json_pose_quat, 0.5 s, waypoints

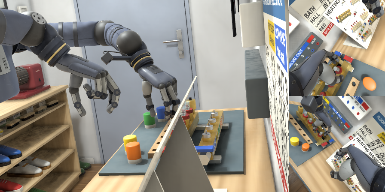R 458 -217 214, 0 0 -100, 98 20 1, 46, tips 15 16 124, 24 77 125, 6 77 125, -10 40 66, -21 39 59. L 585 -49 142, 1 -2 -100, -77 64 -2, 48, tips 15 -15 124, 24 -78 126, 7 -78 125, -10 -41 66, -22 -39 59. Base. Camera 688 -990 399, -15 97 -21, 98 12 -14
{"right": {"position": [0.458, -0.217, 0.214], "rotation": [0.001, 0.632, 0.775, 0.003], "gripper": 0.046, "thumb": [0.015, 0.016, 0.124], "index": [0.024, 0.077, 0.125], "middle": [0.006, 0.077, 0.125], "ring": [-0.010, 0.040, 0.066], "little": [-0.021, 0.039, 0.059]}, "left": {"position": [0.585, -0.049, 0.142], "rotation": [0.001, -0.423, 0.906, -0.010], "gripper": 0.048, "thumb": [0.015, -0.015, 0.124], "index": [0.024, -0.078, 0.126], "middle": [0.007, -0.078, 0.125], "ring": [-0.010, -0.041, 0.066], "little": [-0.022, -0.039, 0.059]}, "base": [0.000, 0.000, 0.000]}

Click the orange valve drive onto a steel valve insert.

{"right": {"gripper": 0.045, "thumb": [0.014, 0.016, 0.124], "index": [0.024, 0.076, 0.125], "middle": [0.006, 0.076, 0.125]}, "left": {"position": [0.499, -0.047, 0.093], "rotation": [0.000, -0.424, 0.906, -0.001], "gripper": 0.051, "thumb": [0.015, -0.013, 0.124], "index": [0.024, -0.080, 0.126], "middle": [0.006, -0.079, 0.125], "ring": [-0.010, -0.040, 0.066], "little": [-0.021, -0.039, 0.059]}}
